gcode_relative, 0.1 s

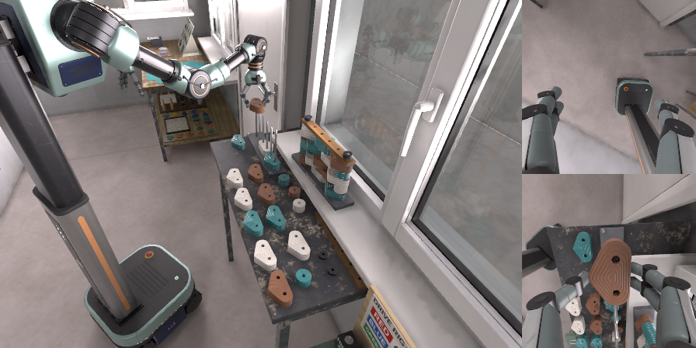R 635 -269 202, -1 0 -100, 84 -55 0, 52, tips 0 -35 145, 12 35 146, -12 34 146. L 424 327 176, 0 0 -100, 0 -100 0, 126, tips 0 75 145, 12 -74 147, -12 -74 147. Base. Camera -295 -1039 782, 61 49 -62, 62 -78 0

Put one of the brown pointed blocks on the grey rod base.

T1 G91 G1 X-0.3 Y-0.1 Z-2.5 A0.0 B0.0 C0.0 S37.1
